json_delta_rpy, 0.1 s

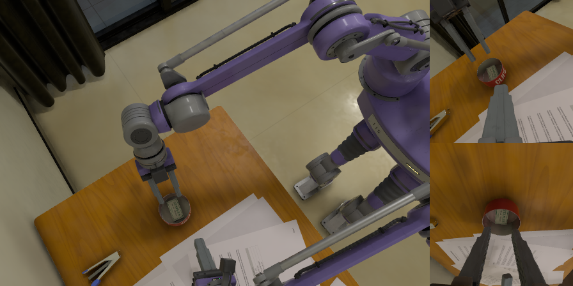R 619 -230 838, 9 43 -90, -98 20 0, 34. L 622 -87 860, -18 -74 -64, -85 44 -28, 0. Camera 642 -2 1746, -20 -29 -94, -83 56 0

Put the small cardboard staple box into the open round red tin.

{"right": {"position": {"x": -0.9, "y": -3.3, "z": 6.3}}}
